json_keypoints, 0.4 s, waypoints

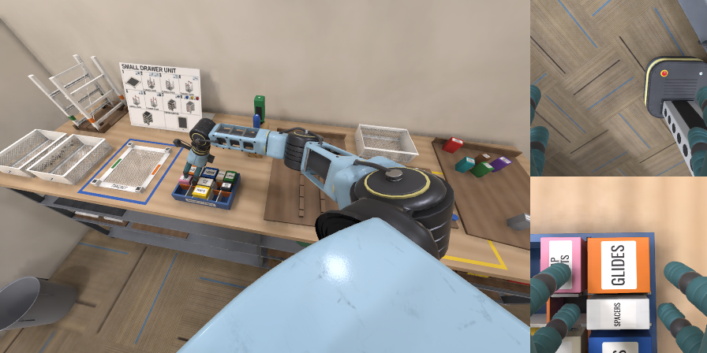R 634 -141 848, 34 26 -90, 60 -80 0, 69, tips 18 -43 131, 19 42 131, -19 40 131, -19 -40 131. L 377 427 1142, 0 0 -100, 0 -100 0, 112, tips 19 66 131, 19 -66 131, -19 -66 131, -19 66 131. Base. Head -41 53. Camera 109 -48 1399, 45 -40 -80, -66 -75 0
{"right": {"points": [593.1, -171.8, 956.1, 607.6, -105.6, 847.6, 660.7, -176.5, 847.6], "thumb": [18.3, -43.1, 130.7], "index": [18.6, 41.7, 131.0], "middle": [-18.6, 39.8, 130.8], "ring": [-18.6, -40.0, 130.7]}, "left": {"points": [377.5, 427.1, 1262.0, 377.3, 361.0, 1142.1, 377.4, 492.7, 1141.8], "thumb": [18.6, 66.1, 131.1], "index": [18.6, -66.1, 131.0], "middle": [-18.6, -66.1, 131.0], "ring": [-18.6, 66.1, 131.0]}, "base": [0.0, 0.0, 0.000], "head": [-0.724, 0.921]}

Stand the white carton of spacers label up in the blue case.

{"right": {"points": [593.2, -172.3, 966.5, 608.6, -107.4, 857.9, 660.2, -176.3, 858.1], "thumb": [18.7, -40.3, 131.7], "index": [18.6, 42.1, 131.0], "middle": [-18.6, 41.2, 130.8], "ring": [-18.6, -42.4, 130.7]}, "left": {"points": [377.8, 426.9, 1262.0, 377.5, 360.9, 1142.1, 377.6, 492.6, 1141.9]}, "base": [0.1, 0.1, 0.000], "head": [-0.721, 0.920]}
